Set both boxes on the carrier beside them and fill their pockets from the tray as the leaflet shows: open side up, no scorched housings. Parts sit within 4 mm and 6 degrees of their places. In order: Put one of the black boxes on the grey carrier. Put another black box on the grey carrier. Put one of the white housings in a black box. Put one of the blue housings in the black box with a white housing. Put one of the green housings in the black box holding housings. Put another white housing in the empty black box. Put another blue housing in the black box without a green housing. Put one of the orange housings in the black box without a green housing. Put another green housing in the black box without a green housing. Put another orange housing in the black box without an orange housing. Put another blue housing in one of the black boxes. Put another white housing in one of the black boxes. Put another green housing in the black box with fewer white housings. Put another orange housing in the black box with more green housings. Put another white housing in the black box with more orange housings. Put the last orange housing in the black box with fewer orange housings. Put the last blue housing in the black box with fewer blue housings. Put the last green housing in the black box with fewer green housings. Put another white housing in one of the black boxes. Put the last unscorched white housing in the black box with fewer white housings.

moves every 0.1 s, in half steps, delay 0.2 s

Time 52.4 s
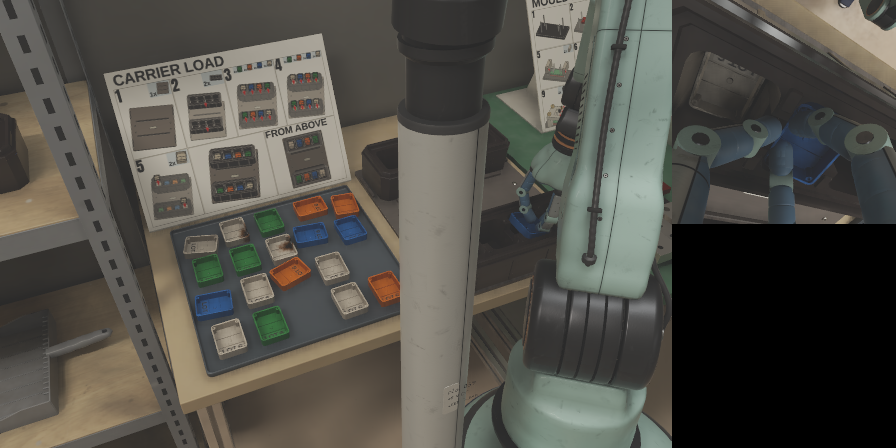C542 R588673437487599495407486465011t500488645i513505646m487505646e573543390

R500492500t500494501i501501500m499501500
R500478500t500494502
R481464493t500499501
R449454481t500502500
R419462469500500497500
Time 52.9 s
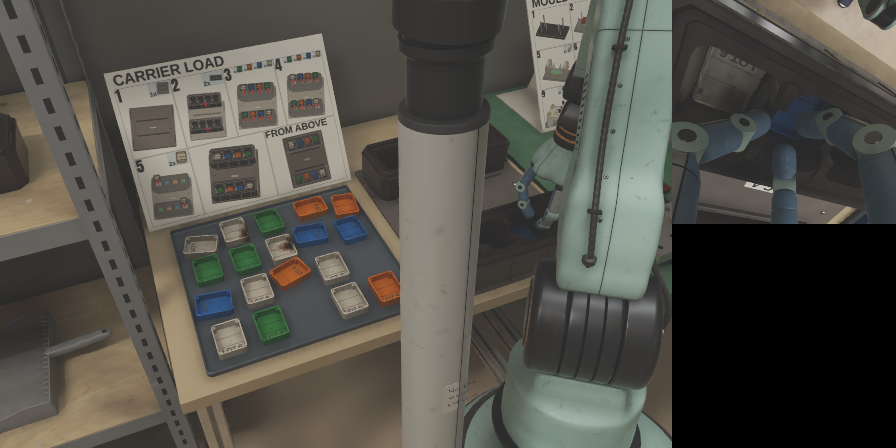C542 R587670437487599495407486465021t500480647i515509646m485509646e573542389

R400484460501500496500
R392500457501500496500
R387506456501500493500t500501500
R383506455503500491500
R380506455504500493500
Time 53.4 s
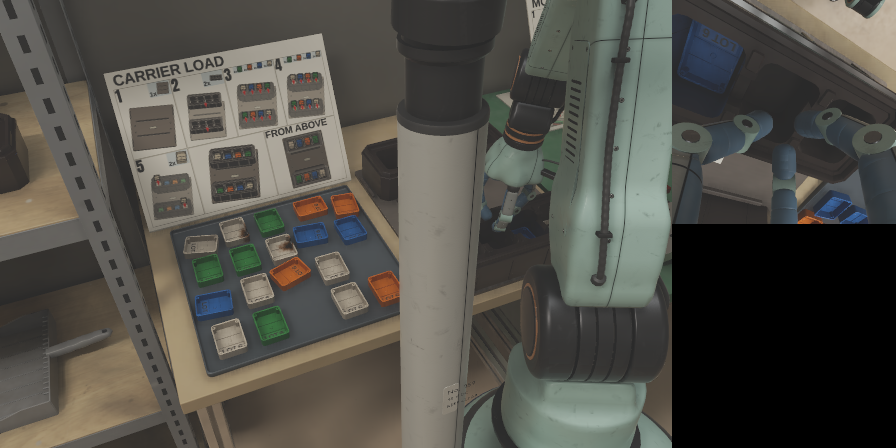C542 R563664428492600497407491465020t500482647i515509646m485509646e562536375

R383504455504500493500
R383504455504500493500
R380504455503500494500
R382504456501500493500
R383504457501500493500
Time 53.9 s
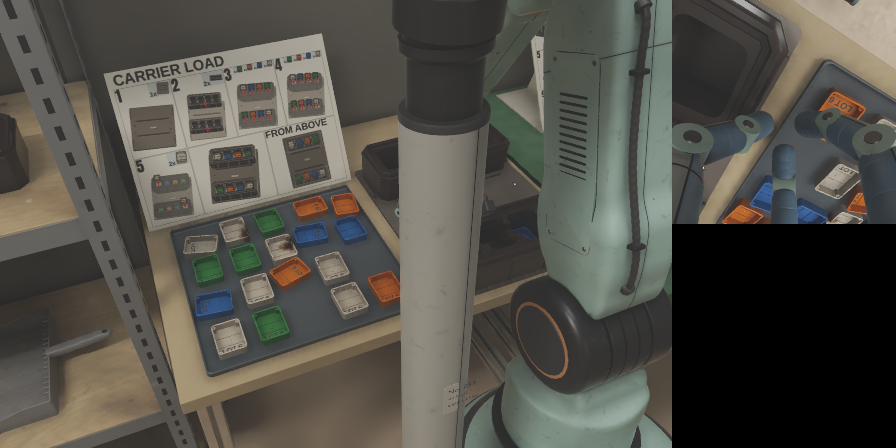C542 R535665417500600500407500464019t500483647i515509646m485509646e554534367

R384504456501500493500
R384506456504500493500
R384508456504498493500
R384512453501498493500
R389516454500500494500
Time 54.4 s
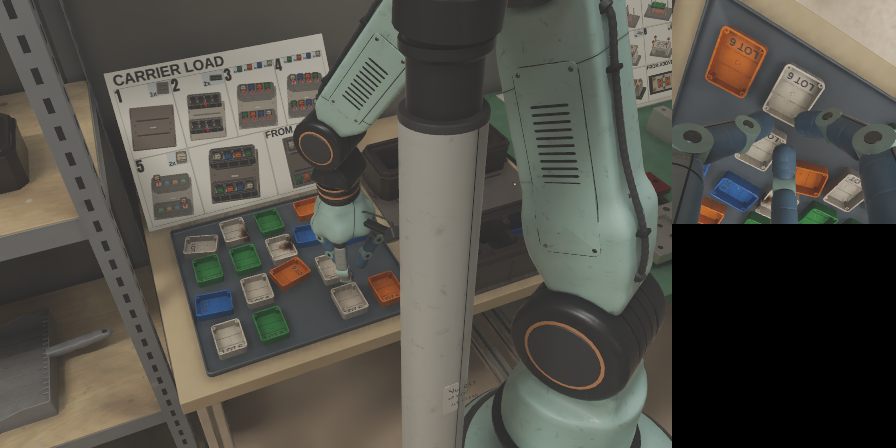C542 R501666404510599504407511464019t500483647i515509646m485509646e542536369

R407526464500500497500
R433542475500500500500
R460548487
R483540495
R496524499
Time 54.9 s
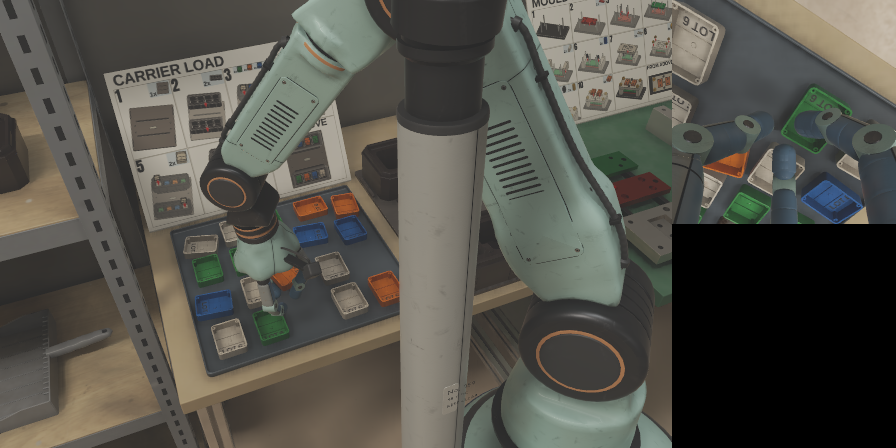C542 R477673394514599506408515464019t500483647i515509646m485509646e522545371

R500510500
hold
hold
R500516500t500499500i501500500m499500500
R500530500
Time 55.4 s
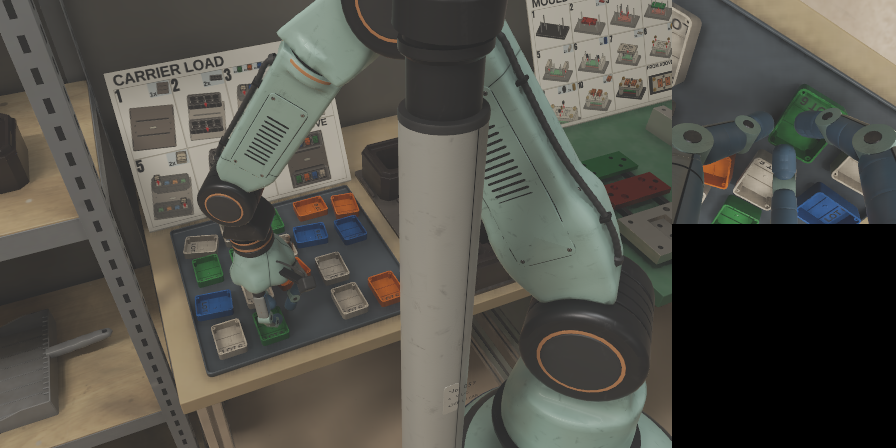C542 R476678394513599505408514464019t500483647i515509646m485509646e518548372

R500532500
R501524501
R501514501
hold
Ri501501501m498501501
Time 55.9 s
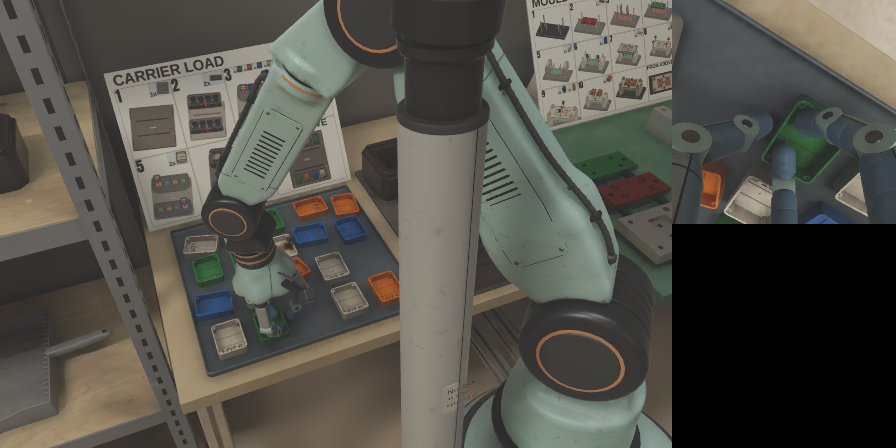C542 R476684394513599505408514464019t500482647i515508646m485508646e515551374

Ri502501501
Rt500505500i498499501m502499501
Ri497498501
Rt500506500m502498501
Rt500506500i501500500m499500500
Rt500506500m499501500
Rt500505497i492496496m507496496
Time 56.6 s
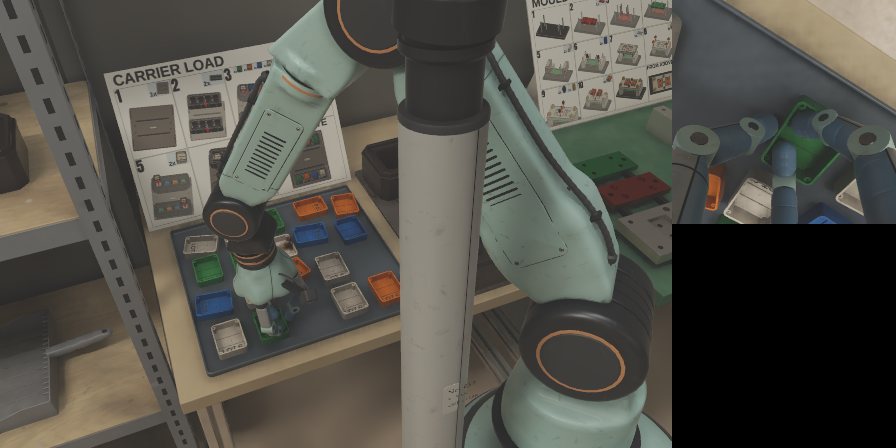C542 R476684394513599505408514464013t500487647i513507647m487507647e514551374

Rt500513492i481489489m518489490
Rt500520486i472484480m527484481
Rt500522485i470483477m529484478
Rt500521486i470485478
R500500500
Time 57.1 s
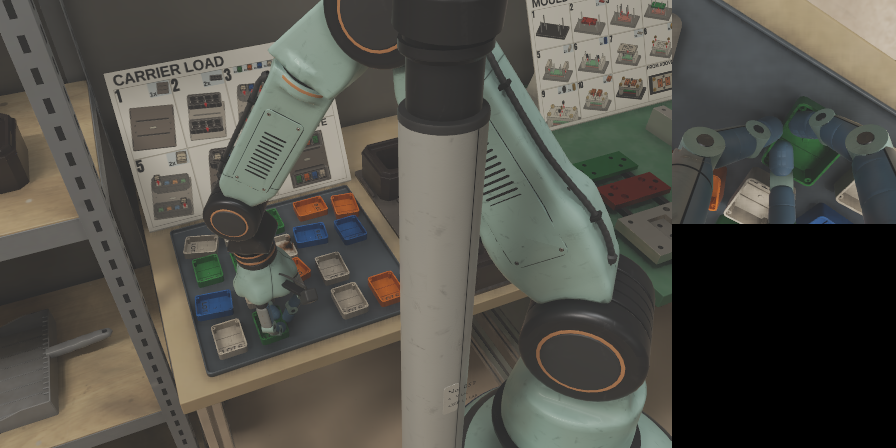C542 R476684394513599505408514464009t500491646i513505646m487505646e514551374

R500488500
R500476500t500519487
R500470500
R501470499t500513492i476489484m523490485
R501480499t500512493i478490486m522490486
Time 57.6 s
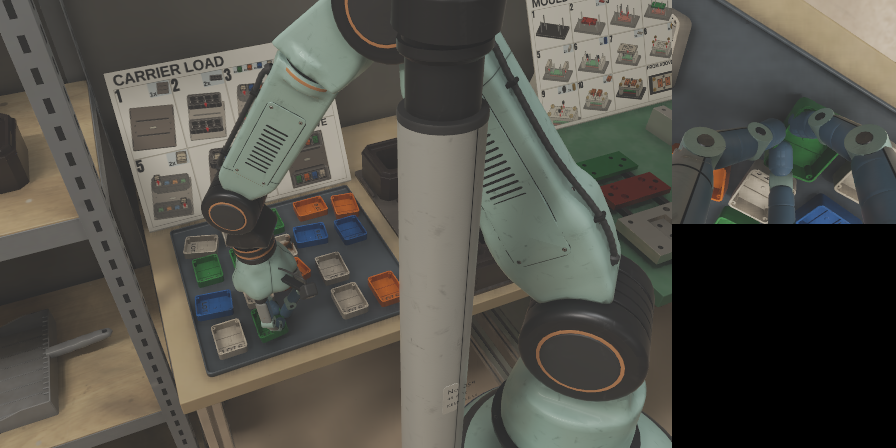C542 R476681394513599505408514464008t500493644i513505647m487505646e516549373

hold
Rt500512493
hold
R501498501t500511494i479490487m521491488
R503486503t500509495i481491489m519492489
R513470507t500508495i482492490m517493490
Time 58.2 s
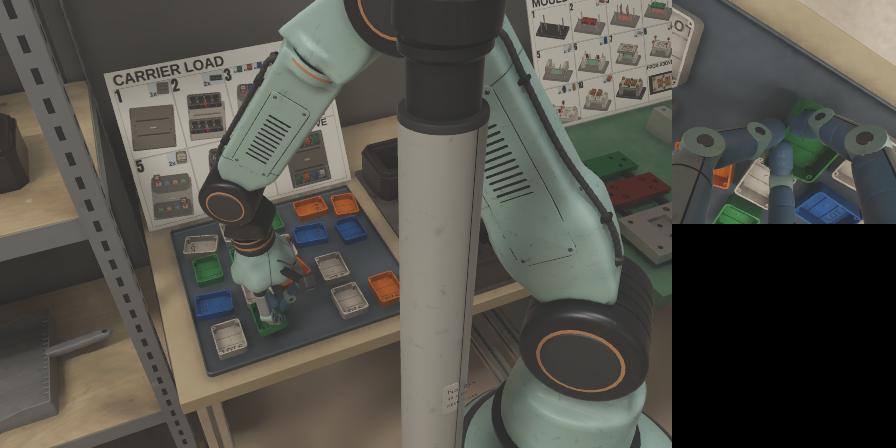C542 R476677394513599505408514464008t500492645i513505647m487505646e519547372

R541462517499500501500t500508496i483493491m516494491
R574462529497500506500t500507496i484493491m515494492
R598472539496500510500i485494491
R608484543495500511500i485494492
R611492543495500511500
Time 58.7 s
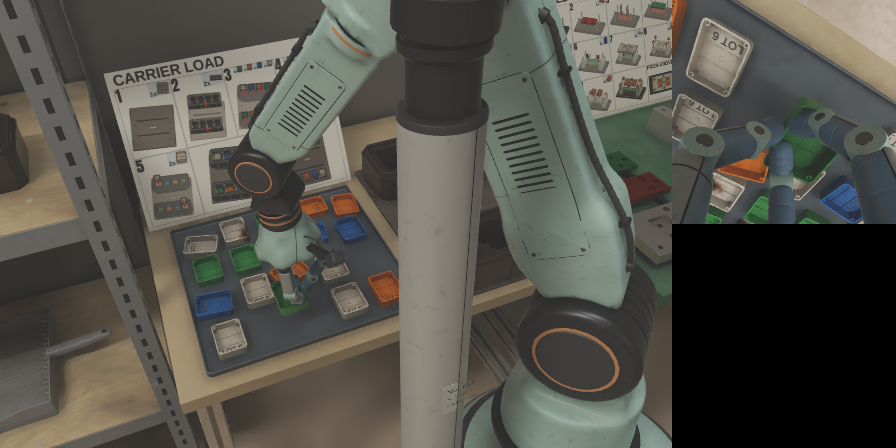C542 R487669399510599504407511464009t500491645i513505647m487505646e529542371

R611492543496502510500t500509496i483493491m516493491
R613492544497502511500t500510495i482492489m518492490
R614490546496500513500t500510494i481491488m519492489
R614490548495500511500
R616490550496500510500i481492489
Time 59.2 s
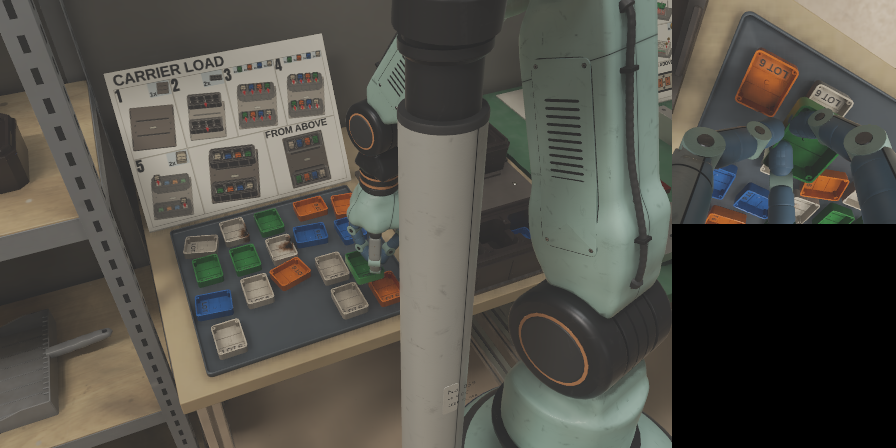C542 R514667409499600500407499464009t500492645i513505647m487505647e548535369

R614492546497500509500
R611492540496500507500
R596498536496500504500
R577506529
R549514519
